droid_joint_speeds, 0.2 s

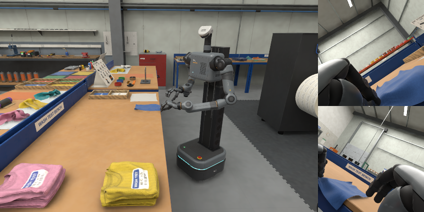R joints -42 31 -39 125 -100 -38 113, 359 -114 43, 70 5 -71, 71 -12 70, 47, tips 17 15 124, 26 78 125, 6 79 124, -15 79 121. L joints 1 28 -38 96 -22 8 48, 546 23 13, 52 -53 -66, -53 41 -74, 0, tips 15 -41 123, 24 -49 124, 6 -48 125, -13 -48 121. Torso joints 649. Base. Camera 1422 1278 606, -52 -78 -35, -83 55 1

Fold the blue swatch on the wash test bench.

[0.00, 0.00, 0.00, 0.00, 0.00, 0.00, 0.00, 0.51, 0.000, 0.000, 0.000, 0.000, 0.000, 0.000, 0.000, 0.000, 0.000, 0.000, 0.000, 0.000, 0.00, 0.05, -0.06, 0.22, -0.06, -0.34, 0.06, 1.00, 0.000, 0.000, 0.000, 0.000, 0.000, 0.000, 0.000, 0.000, 0.000, 0.000, 0.000, 0.000, 0.000, 0.000, 0.000, 0.00]
